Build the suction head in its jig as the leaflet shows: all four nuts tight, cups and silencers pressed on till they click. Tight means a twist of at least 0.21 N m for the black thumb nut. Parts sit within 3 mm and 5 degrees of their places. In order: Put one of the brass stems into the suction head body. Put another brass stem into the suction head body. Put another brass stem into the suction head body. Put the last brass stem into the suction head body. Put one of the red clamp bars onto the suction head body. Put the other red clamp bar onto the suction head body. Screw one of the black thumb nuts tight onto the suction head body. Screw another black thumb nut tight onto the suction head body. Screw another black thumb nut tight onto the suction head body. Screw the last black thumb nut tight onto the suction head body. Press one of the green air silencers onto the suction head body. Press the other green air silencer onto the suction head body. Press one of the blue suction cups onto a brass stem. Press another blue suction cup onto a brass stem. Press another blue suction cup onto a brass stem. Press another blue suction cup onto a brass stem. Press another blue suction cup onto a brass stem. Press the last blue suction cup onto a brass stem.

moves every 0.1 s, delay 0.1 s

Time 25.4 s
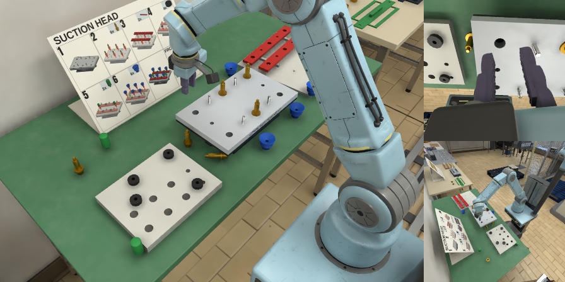C547 R478658437496600502546500589028e535565392

R457500472501500502497
R457500471501500502500
R457500472501500502500
R457500472501500502500
R457500471502500502500
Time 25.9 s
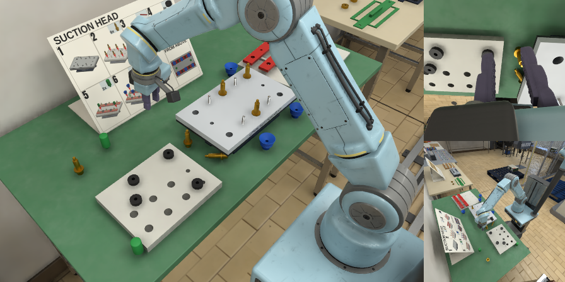C547 R455658422492600504546500589028e523569385

R457500471502500503500
R457500471501500503500
R457500472501500502505
R457500472501500502500
R457503472501500503500
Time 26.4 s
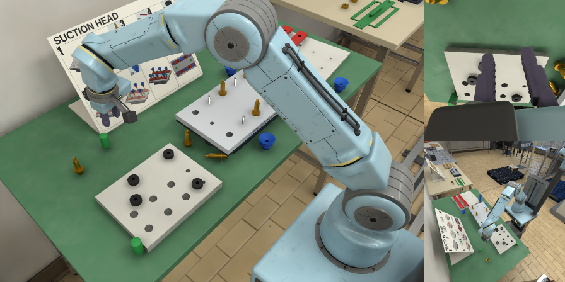C547 R434658407488599506546500589028e509577377

R458508473501500503497
R465519477501500503500
R478533485501500503500
R488537494501500502500
R494531499501500501500
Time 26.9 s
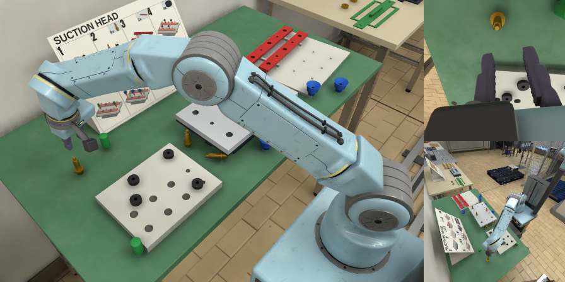C547 R412666393483598509546500589030e496590370

R498520501
R500508501
hold
hold
R499507501
